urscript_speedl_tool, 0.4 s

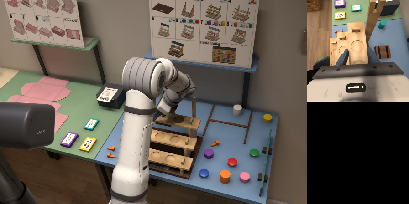R -94 921 975, -57 79 22, 36 0 93, 58. Base. Camera 1090, -7 66 75, 99 11 0

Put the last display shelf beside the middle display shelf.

speedl(in_tool([-0.003, -0.001, 0.001, 0.00, 0.00, 0.00]), a=5)
rq_move(89)
set_base([0.000, 0.000, 0.000])
